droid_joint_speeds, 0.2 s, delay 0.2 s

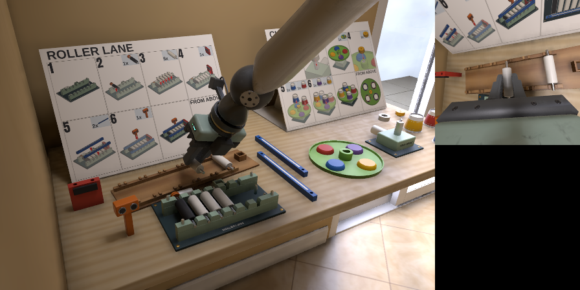R joints 14 52 29 98 -58 5 -125, 688 134 59, 50 30 -82, 10 -95 -29, 18. Torso joints 536. Base. Camera 106 378 425, 78 -41 -47, -46 -89 1

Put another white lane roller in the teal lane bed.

[0.43, -0.23, 0.10, 0.69, 0.24, -0.63, -0.06, 0.91, -0.003, 0.000, 0.000, 0.00]
